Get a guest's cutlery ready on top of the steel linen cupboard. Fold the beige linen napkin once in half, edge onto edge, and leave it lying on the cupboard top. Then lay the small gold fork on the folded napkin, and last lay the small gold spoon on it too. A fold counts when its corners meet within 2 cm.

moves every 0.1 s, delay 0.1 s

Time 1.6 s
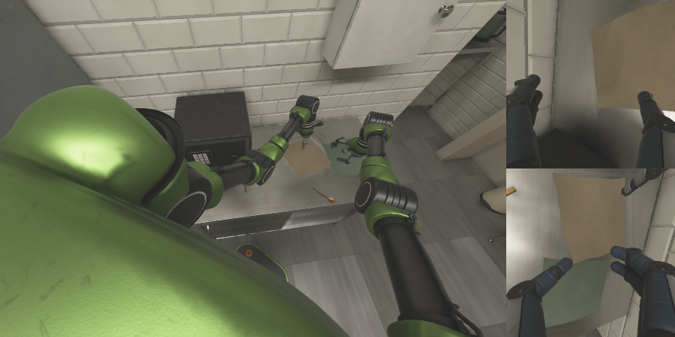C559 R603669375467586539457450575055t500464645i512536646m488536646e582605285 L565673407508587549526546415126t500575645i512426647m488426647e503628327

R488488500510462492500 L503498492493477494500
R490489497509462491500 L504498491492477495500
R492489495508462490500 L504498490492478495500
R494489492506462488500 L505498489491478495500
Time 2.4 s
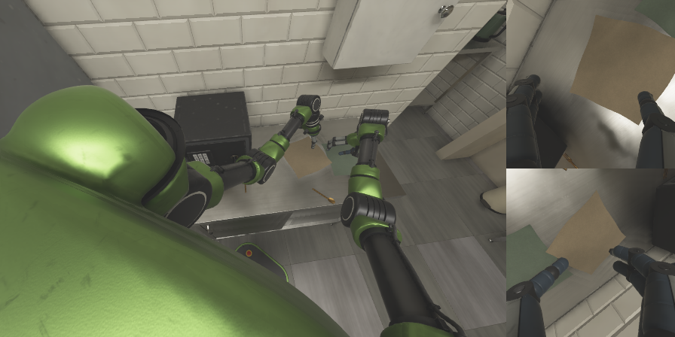C559 R599663372461590522410458512060t500461645i512538646m488538646e576615281 L567672402498594533567526431126t500575645i512426647m488426647e504628327

R506487484500464482500 L508497484488479495500
R509486483499465480500 L509496483487480495500
R511485482498466479500 L509495483487480495500
R513483482498468478500 L510494482486480496500
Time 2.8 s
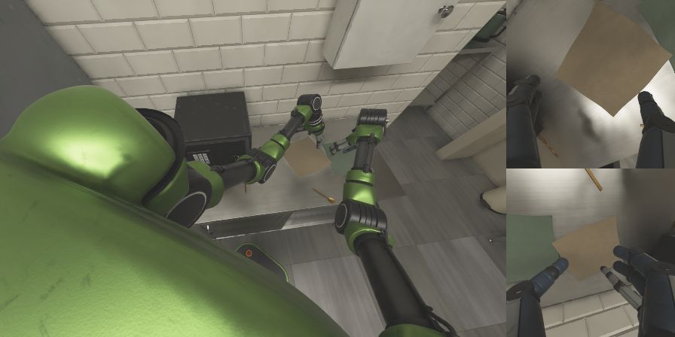C559 R602659368474596509406477474060t500461645i512538646m488538646e574620278 L570671397497598519583513446126t500575645i512426647m488426647e504627328

R513484482497471479500 L510494483487481496500
R512485485497476482500 L510494484488483496500
R509488489497483487500 L508495487490487497500
R506493493498490492500 L505496491
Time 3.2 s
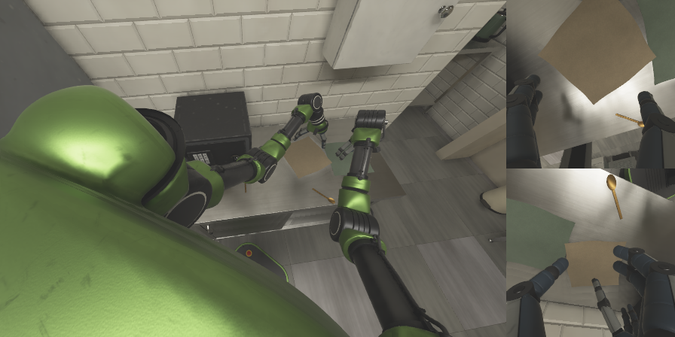C559 R606654362497600501417497444060t500461645i512538646m488538646e570626273 L574670391499600503594502465126t500575645i512426647m488426647e505627328

hold
hold
hold
hold
hold
